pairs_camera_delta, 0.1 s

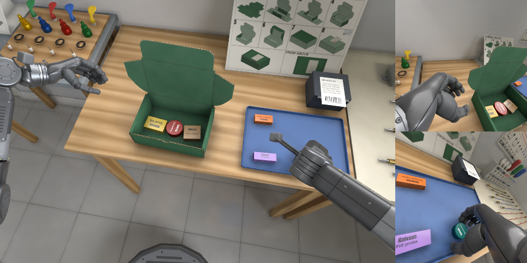R 319 92 745, 1 46 89, 72 -62 31, 55, tips 15 12 125, 21 81 125, 4 82 126, -13 81 121, -27 83 109. L -292 -139 708, 71 47 53, -24 86 -45, 30, tips 15 -24 124, 21 -69 125, 4 -69 125, -12 -70 122, -27 -71 109. Base. Camera 1528, -1 -46 -89

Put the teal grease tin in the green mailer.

R: position x=+0 y=+0 z=+0 grip=-8 thumb thumb_x=+0 thumb_y=+3 thumb_z=+0 index index_x=+0 index_y=-5 index_z=+0 middle middle_x=+0 middle_y=-5 middle_z=+0 ring ring_x=+0 ring_y=-5 ring_z=+0 little little_x=+0 little_y=-4 little_z=+0 | L: position x=+0 y=+0 z=+0 rotation rx=+0.0 ry=+0.1 rz=+0.0 index index_x=+0 index_y=+0 index_z=-1 middle middle_x=+0 middle_y=+0 middle_z=+0 ring ring_x=+0 ring_y=+0 ring_z=+0 little little_x=+0 little_y=+0 little_z=+0 | base forward=+0 left=+0 turn_left=+0.0
